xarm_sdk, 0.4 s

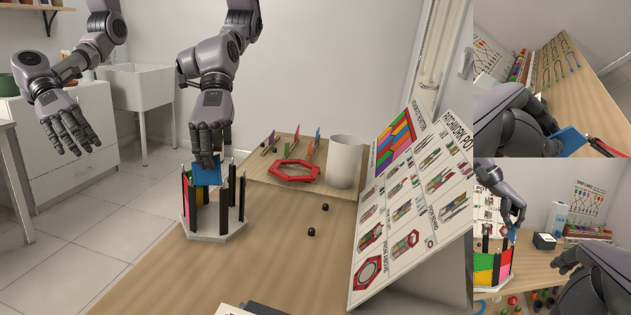R 349 12 182, -16 43 -89, 63 73 24, 96, tips 15 -12 123, 26 105 124, 5 106 125, -16 106 122, -40 102 103. L 340 296 183, 5 10 -99, -97 -22 -7, 0, tips 14 -40 124, 21 -54 125, 5 -54 125, -12 -42 56, -28 -40 51. Base. Camera 829 550 426, -86 -34 -39, -37 93 2
right.set_servo_cartesian([349.4, 12.2, 182.5, 164.7, -23.4, 145.3])
right.set_gripper_position(850)
right.move_thumb(15.1, -12.0, 123.1)
right.move_index(25.9, 105.5, 124.4)
right.move_middle(5.0, 106.2, 125.3)
right.move_ring(-16.1, 106.2, 121.7)
right.move_little(-39.7, 102.0, 103.2)
left.set_servo_cartesian([339.5, 296.0, 182.7, -175.8, 4.9, -77.2])
left.set_gripper_position(0)
left.move_thumb(14.5, -40.3, 124.0)
left.move_index(21.1, -54.2, 125.1)
left.move_middle(5.0, -54.1, 124.9)
left.move_ring(-11.7, -42.0, 56.4)
left.move_little(-27.7, -40.1, 51.3)
base.move(0.0, 0.0, 0.0)

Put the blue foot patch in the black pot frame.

right.move_thumb(15.0, -11.9, 123.1)
right.move_index(25.9, 105.4, 124.4)
right.move_ring(-16.1, 106.2, 121.8)
left.set_servo_cartesian([339.5, 295.8, 179.0, -175.8, 4.4, -77.6])
left.move_thumb(16.6, -56.1, 117.9)
left.move_index(20.1, -45.4, 121.4)
left.move_middle(5.0, -46.8, 121.1)
left.move_ring(-11.5, -41.3, 56.9)
left.move_little(-27.5, -40.2, 51.2)
base.move(-0.1, 0.0, 0.0)
